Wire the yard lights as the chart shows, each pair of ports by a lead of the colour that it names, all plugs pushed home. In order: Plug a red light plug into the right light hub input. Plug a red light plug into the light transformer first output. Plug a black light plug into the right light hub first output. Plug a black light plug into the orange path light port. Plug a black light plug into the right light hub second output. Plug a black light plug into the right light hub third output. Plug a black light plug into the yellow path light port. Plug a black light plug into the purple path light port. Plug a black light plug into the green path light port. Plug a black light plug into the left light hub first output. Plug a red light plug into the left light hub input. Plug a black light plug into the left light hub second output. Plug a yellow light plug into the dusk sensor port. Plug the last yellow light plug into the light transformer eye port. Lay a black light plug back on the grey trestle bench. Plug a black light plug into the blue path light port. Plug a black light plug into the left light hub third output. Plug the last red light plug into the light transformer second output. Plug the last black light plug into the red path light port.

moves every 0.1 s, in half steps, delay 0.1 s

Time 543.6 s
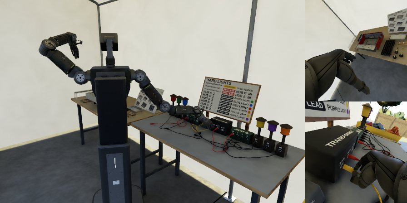C516 R624676652537590522560495420000t514530591i516545592m505537562r492534555l482533550e522623641 L332533714500600500516500401081t513510603i518411604m503410605r489410602l476412586e316510622

Rt501510495i501491495m500500497l501500498
Ri500491495r500500498
Rm500500497r500500498l500500498
Rt501507497r500500498l500500498
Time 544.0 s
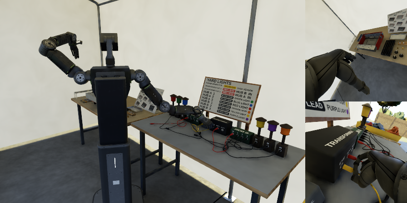C516 R624676652537590522560495420000t514534588i518541589m505537558r492534552l483533547e522623641 L332533714500600500516500401081t513510603i518411604m503410605r489410602l476412586e316510622

Ri500494497m500500497r500500498
Rr500500498l500500498
Rt502507497m500500498r500500498l500501498
Rt502508496i501493496m500501498r500501498
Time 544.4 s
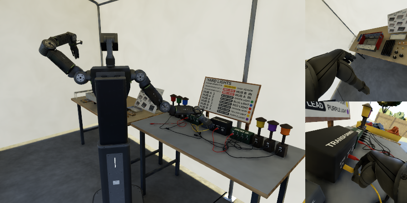C516 R624676652537590522560495420000t513534589i516542590m505537555r492534550l482533545e522623641 L332533714500600500516500401081t513510603i518411604m503410605r489410602l476412586e316510622

hold
hold
Rt502506497i500495497m500500501
Rt501499499i499502499m500499504r500499503l501499502
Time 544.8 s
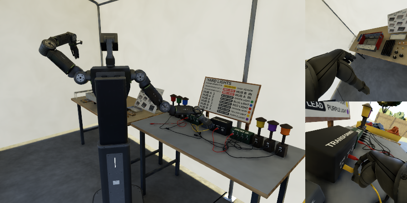C516 R624676652537590522560495420000t514534589i517541590m505538553r492535548l482534543e522623641 L332533714500600500516500401081t513510603i518411604m503410605r489410602l476412586e316510622

Rt501493501i498509501m500500505l500499505
Rt500492502i497511502m500499507r500500506l500499504
Rm500500506
Rt500497501l500500501
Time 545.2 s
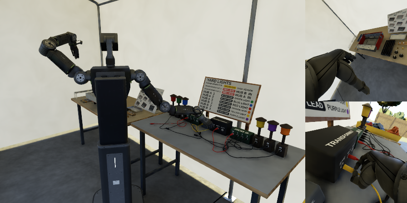C516 R624676652537590522560495420001t515529590i516549591m505537558r492534552l482533547e522623641 L332533714500600500516500401081t513510603i518411604m503410605r489410602l476412586e316510622

Rt500499500r500500502l500500501
Rl500500502
R499500498
R499502496
hold
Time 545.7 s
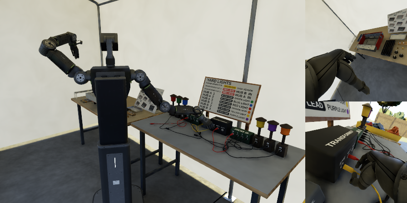C516 R624677652537590522560495420006t514526591i515552592m505537562r492534556l482533550e522623641 L332533714500600500516500401081t513510603i518411604m503410605r489410602l476412586e316510622

hold
R499500498
Rt500501500i499498500
Rt500505500i500495500
Ri500495500
Ri501494500
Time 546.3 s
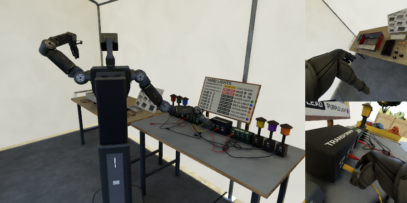C516 R624677652537590522560495420002t514529591i515550592m505537562r492534556l482533550e522623641 L332533714500600500516500401081t513510603i518411604m503410605r489410602l476412586e316510622

Rt500501500i501494500
Rt500499499i500498499
Rt501501498i501498498m500500499r500500499
Rt501506496i501496496m500500497r500500497l500500498
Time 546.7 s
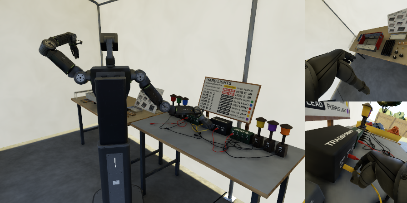C516 R624677652537590522560495420000t514530591i516545592m505537562r492534556l482533550e522623641 L332533714500600500516500401081t513510603i518411604m503410605r489410602l476412586e316510622

Rt502511495i502491495
Rt501510496m500500497l501500498
Rm500500497r500500498l501501498
Rr500500498
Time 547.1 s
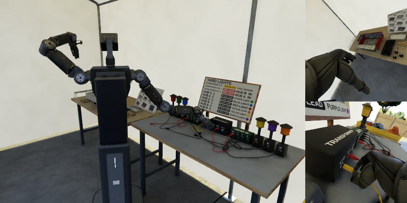C516 R624677652537590522560495420000t514530590i516545592m506537559r492534553l482533548e522623641 L332533714500600500516500401081t513510603i518411604m503410605r489410602l476412586e316510622

Rm500500497r500500498l500500498
Rr499500498l500500498
hold
Ri502491494m500500498r500500498l500500498
Rt501509495i502492495
Rt501504498i501496498m500500499l500500499
Rt500499500i500501500m500500501r500500501l500500501
